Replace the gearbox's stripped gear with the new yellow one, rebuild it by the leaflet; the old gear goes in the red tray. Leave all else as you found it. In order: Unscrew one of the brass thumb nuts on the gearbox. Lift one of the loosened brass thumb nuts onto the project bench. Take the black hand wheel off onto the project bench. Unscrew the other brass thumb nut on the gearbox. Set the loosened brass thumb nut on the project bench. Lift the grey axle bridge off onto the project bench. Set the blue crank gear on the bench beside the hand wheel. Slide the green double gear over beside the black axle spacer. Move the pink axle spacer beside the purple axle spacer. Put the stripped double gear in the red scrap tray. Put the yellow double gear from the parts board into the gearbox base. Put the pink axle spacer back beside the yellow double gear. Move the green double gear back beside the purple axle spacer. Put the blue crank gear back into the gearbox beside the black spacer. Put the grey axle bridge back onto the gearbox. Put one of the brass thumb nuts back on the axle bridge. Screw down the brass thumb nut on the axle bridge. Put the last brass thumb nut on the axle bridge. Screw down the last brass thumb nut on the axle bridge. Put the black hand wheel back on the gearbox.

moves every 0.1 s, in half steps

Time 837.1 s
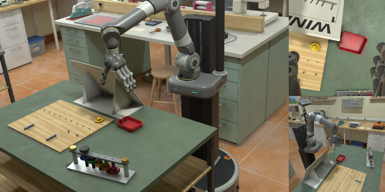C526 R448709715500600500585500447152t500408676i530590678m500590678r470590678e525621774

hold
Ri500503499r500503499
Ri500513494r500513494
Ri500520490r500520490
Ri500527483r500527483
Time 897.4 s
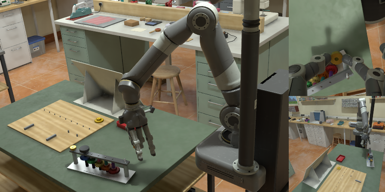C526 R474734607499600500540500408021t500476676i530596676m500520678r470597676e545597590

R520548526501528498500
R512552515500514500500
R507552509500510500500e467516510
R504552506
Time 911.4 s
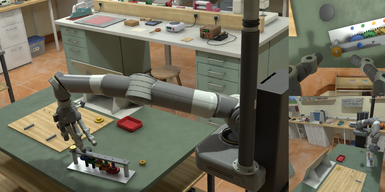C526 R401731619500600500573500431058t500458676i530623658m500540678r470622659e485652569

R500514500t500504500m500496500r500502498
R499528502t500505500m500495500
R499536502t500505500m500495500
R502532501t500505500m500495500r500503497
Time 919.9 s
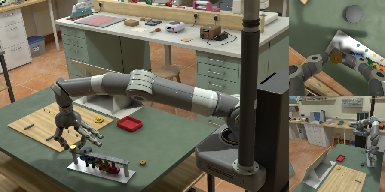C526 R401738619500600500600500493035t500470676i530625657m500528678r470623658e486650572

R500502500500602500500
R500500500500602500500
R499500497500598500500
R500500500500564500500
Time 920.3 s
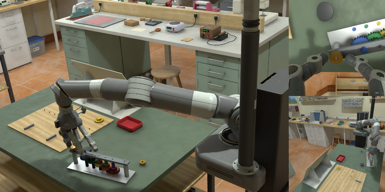C526 R401738619500600500568500427035t500470676i530625657m500528678r470623658e484655568

R500500500
R500498500500502500500
hold
Rt500504500m500496500r500502498
Rt500506500m500495500
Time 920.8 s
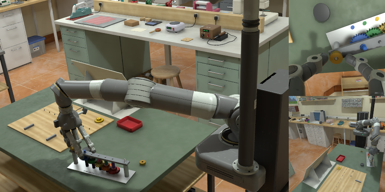C526 R401738619500600500565500424033t500470676i530625657m500527678r470623658e484655568

R502500501t500506500m500495500
Rt500506500m500495500r500502498
Rt500501500m500495500
Rm500495500
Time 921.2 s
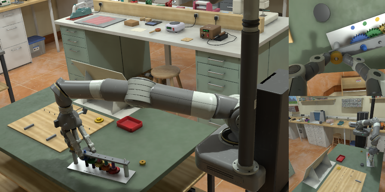C526 R401738619500600500565500424023t500474677i530625657m500521679r470622660e484655568

Rt500504499m500497499
Rt500511497i500495504m500489496r500500499
R499500502500494500500t500516494i500493506m500482492r500496503
R502500501500460500500t500517494i500493506m500479491r500493506
R502498501500420500500i500492506m500478491r500494505e505488510
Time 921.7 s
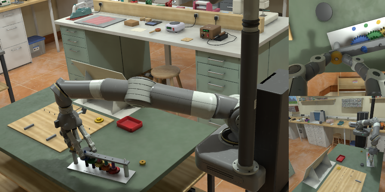C526 R401738619500600500575500434020t500476676i530619662m500520678r470615665e484654568

R502498501500400500500t500516494i500492506r500495503
R502498501500396500500i500492506r500496503
R502498501500396500500i500492505r500498501
R501498503500396500500i500492505r500501499
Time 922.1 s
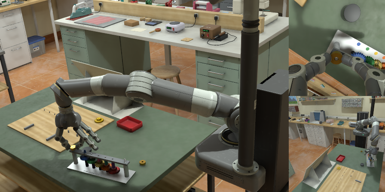C526 R401738620500600500600500506020t500476676i530609669m500520678r470608670e486651573

R501498503500396500500i500492505
R501498503500398500500i500492504r500496502
R502498501500398500500
R501498503500396500500r500494503
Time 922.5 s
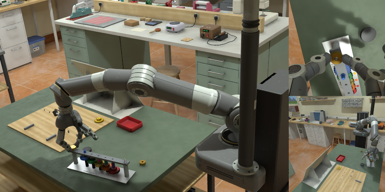C526 R401738620500600500565500576020t500476676i530599674m500520678r470605671e487647578

R499498502500396500500i500496502r500494503
R499498502500398500500
R499498502500398500500r500495502
R500498500500396500500r500495502
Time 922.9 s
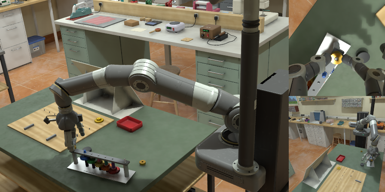C526 R400738620500600501490500600020t500477676i530596676m500520678r470599674e489645583

R500498500498398499500
R500498500498398499500
R500498500500396500500e505494517
R500498500500396500500
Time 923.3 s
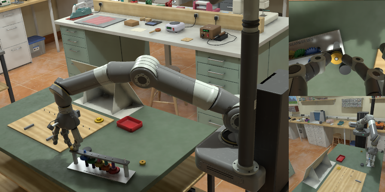C526 R400738620500600500422500562020t500477676i530595676m500520678r470596676e490643588

R500498500500396500500
R500498500498398499500
R500498500500398500500
R500498500500396500500
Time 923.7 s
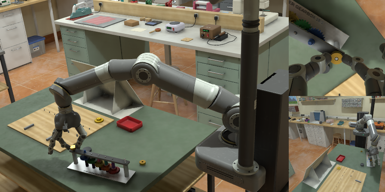C526 R400738620500600500401500488020t500476676i530595676m500520678r470596676e492642593

R500498500500396500500
R500498500500398500500
R501498498500396500500
R501498498500396500500
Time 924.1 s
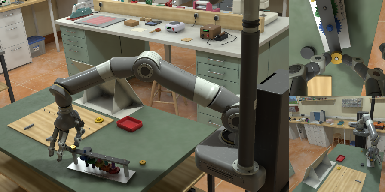C526 R400738619500600500440500420020t500477676i530595676m500520678r470596676e493641598

R503498499500398500500
R502498501500398500500
R502498501501396498500
R502498501501396498500
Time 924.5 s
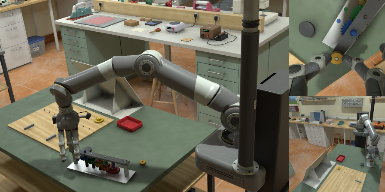C526 R401738619500600500516500401020t500477676i530595676m500520678r470596676e494642602

R502498501500398500500
R502498501500404500500
R502498501500436500500
R502498501500476500500
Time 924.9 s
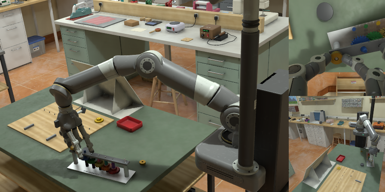C526 R401738620500600500574500432020t500477676i530595676m500520678r470596676e495643606

hold
hold
Rt500510497m500486495
Rt500502499m500498499
Rt500499500m500501500
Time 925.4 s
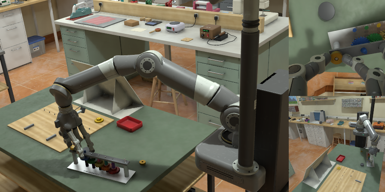C526 R401738620500600500575500434022t500476676i530595676m500521678r470596676e495643606

R501500498500508500500t500498500m500502500
R501500498500542500500t500497500m500503500
R500500500500580500500t500494500i500505497m500506500r500505497e495494479
R500500500500598500500t500494499i500517491r500516491
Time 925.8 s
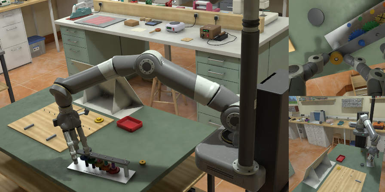C526 R401738620500600500541500409031t500471676i530598675m500525678r470598674e494642603

R498498499500602500500t500496499i500519489r500520488
R500498500500604500500t500499500i500517489r500519488
R500500500500604500500t500501500i500512491r500514490
R500500500500602500500i500510492
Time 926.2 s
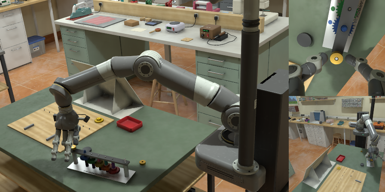C526 R400738619500600500463500407035t500469676i530619662m500528678r470621660e493641599

R500500500500602500500r500505496
R499500502500604500500i500504497
R500500500500604500500
R499500502500602500500
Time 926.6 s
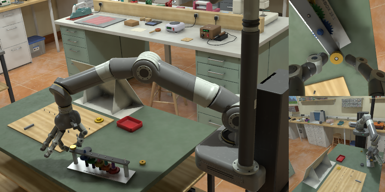C526 R400738619500600500407500462035t500470676i530623658m500528678r470625657e492642595

R500500500500602500500
R501498503500602500500
R502498501500602500500i500502498
R502500501500604500500
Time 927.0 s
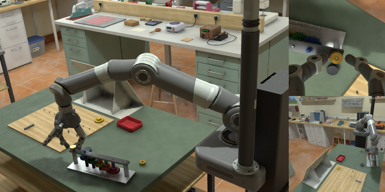C526 R400737620500600500408500540035t500470676i530623658m500528678r470625657e491642591

R500500500500604500500
R499500502500602500500e493508472
R501500503500602500500
R503500499500602500500
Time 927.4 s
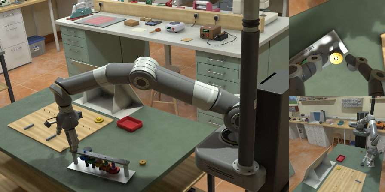C526 R400738620500600500465500594035t500470676i530623659m500528678r470625657e489644585

R502500501500602500500
R502500501500604500500
R500500500500604500500
R501500498500602500500
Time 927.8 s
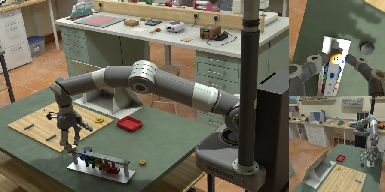C526 R401738620500600500543500590035t500470676i530623659m500528678r470625657e488645580

R502500501500602500500
R503500499500602500500
R501500498500604500500
R499500497500602500500
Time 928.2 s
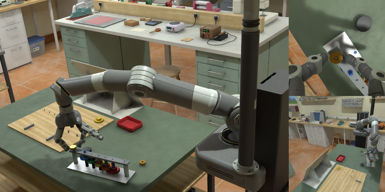C526 R401738620500600499595500532035t500470676i530623659m500528678r470625657e487648575

R500500500501602498500
R500500500501604498500e492526474
R500500500502602501500
R501500498500602500500
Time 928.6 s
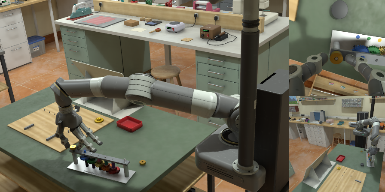C526 R401738619500600500589500454035t500470676i530623659m500528678r470625657e485653570

R500500500500598500500
R499500502500562500500
R500500500500522500500
hold
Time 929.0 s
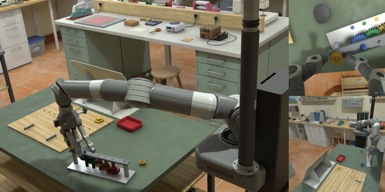C526 R401737620500600500565500424035t500470676i530623659m500528678r470625657e484656568

hold
Rt500503500i500502498m500496500
R501502498500498500500t500505500m500495500
Rt500505500m500495500
R500500500t500505500m500494500
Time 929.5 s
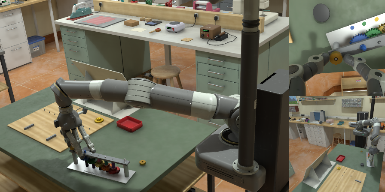C526 R401738619500600500565500424027t500473676i530622659m500523678r470625657e484656568

Rt500499500m500495500
Rt500499500m500494500
Rt500504499i500502498m500495498
R500500500500492500500t500510497i500499501m500487495r500496503
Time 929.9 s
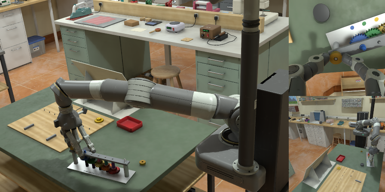C526 R401738619500600500566500425023t500474676i530622660m500520678r470624657e484656568

R499500502500456500500t500515495i500495504m500480491r500492506
R499498502500418500500t500515495i500492506m500479491r500493506
R501498503500400500500t500515495i500491507m500478491r500492506
R501498503500396500500i500492506r500492506
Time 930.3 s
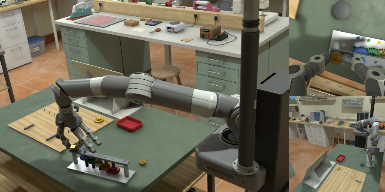C526 R401738620500600500597500478020t500476675i530613666m500519678r470615665e485652571

R500498500500396500500i500492505r500492506
R499498502500396500500i500496503r500492505
R499498502500396500500i500497502r500492505
R500498500499398502500i500496502
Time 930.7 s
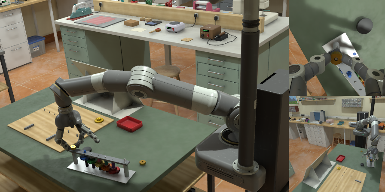C526 R401738620500600500583500555020t500476675i530607671m500519678r470605672e487648576

R500498500499398502500i500499500r500494503
R500498500500398500500e504492518
R500498500500396500500
R500498500500396500500r500496502
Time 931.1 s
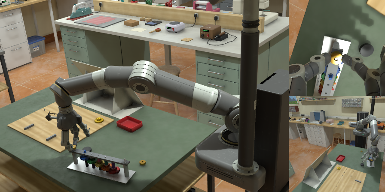C526 R400738620500600500519500598020t500476675i530601674m500519678r470600674e488645580

R500498500498396499500
R500498500498398499500
R500498500500398500500r500497501
R500498500500396500500
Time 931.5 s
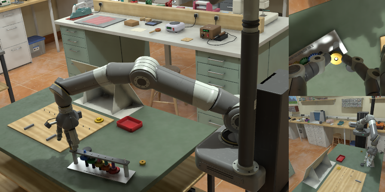C526 R400738620500600500442500582020t500476675i530601674m500519678r470596676e490643586

R500498500500396500500
R500498500500398500500
R500498500500398500500
R500498500500396500500
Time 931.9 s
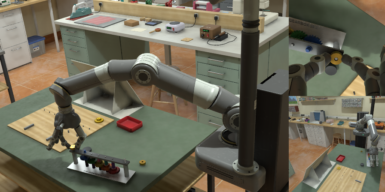C526 R400738620500600500401500516020t500476676i530601674m500519678r470595676e491642591

R500498500500396500500
R501498498500398500500
R502498501501398498500
R502498501501396498500
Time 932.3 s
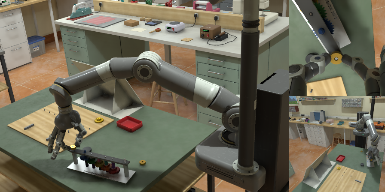C526 R400738619500600500420500440020t500476675i530601674m500519678r470595676e493642596

R502498501500396500500e502498513
R502498501498398499500
R502498501500398500500
R502498501500396500500
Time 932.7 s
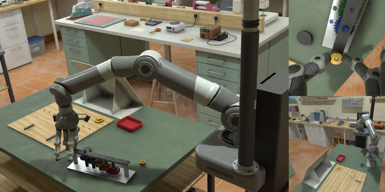C526 R400738619500600500488500401020t500476675i530601674m500519678r470595676e494641599

R502498501500396500500
R502498501500398500500
R502498501500400500500
R502498501500404500500
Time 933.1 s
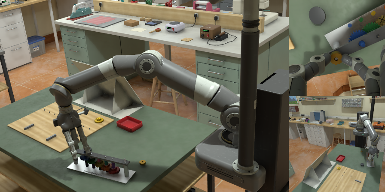C526 R401738619500600500561500421020t500476675i530601674m500519678r470595676e495642604

R500498500500440500500
R500498500500480500500
hold
hold
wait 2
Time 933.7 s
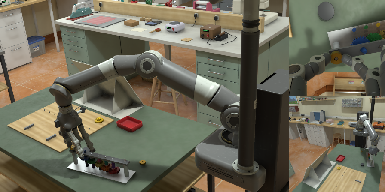C526 R401737619500600500574500433020t500476676i530601674m500519678r470595676e495643605

R502496501
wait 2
Rt500508498i500504498m500488496
R500496500502498501500t500501500i500501500m500499500
Rt500499500m500501500
R500498500500508500500t500498500m500502500
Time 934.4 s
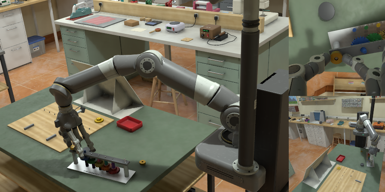C526 R401737619500600500575500434023t500475676i530601674m500521679r470595676e495642605

R500500500500544500500t500496499m500503499
R500500500500580500500t500494499i500507496m500507499r500507497
R501500498500598500500t500496500i500513492m500507499r500517491
R500500500500602500500t500498500i500517488m500504500r500517490
